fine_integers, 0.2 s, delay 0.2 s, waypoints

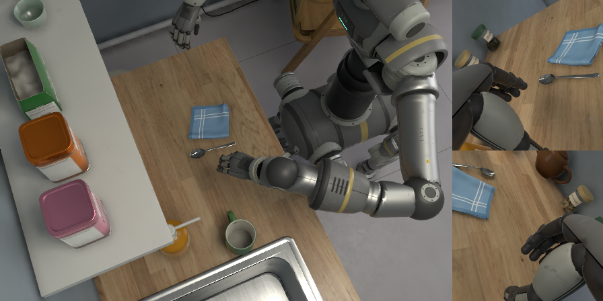R 560 -188 142, -1 0 -100, 78 63 0, 40, tips 13 13 104, 17 66 105, 4 66 105, -10 66 102, -23 67 92. L 589 231 138, 1 -4 -100, -57 82 -4, 81, tips 13 10 103, 18 -90 104, 3 -89 105, -11 -90 103, -24 -88 86. Camera 787 579 1275, -15 -34 -93, -92 40 0
55990,-18839,14225,-13490,-28299,-6,3989,1255,1311,10441,1733,6566,10542,372,6552,10506,-1048,6567,10227,-2346,6738,9187,58866,23140,13832,9403,-29899,705,8060,1259,1029,10331,1771,-8954,10406,315,-8916,10534,-1059,-9012,10254,-2379,-8807,8563

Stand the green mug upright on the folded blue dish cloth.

56044,-18727,14169,-13378,-28372,65,4011,1268,1315,10440,1729,6573,10539,375,6559,10502,-1045,6582,10228,-2340,6756,9185,59512,28330,14091,13705,-28244,418,8060,1267,976,10390,1762,-8867,10434,321,-8858,10529,-1052,-8951,10258,-2381,-8825,8576
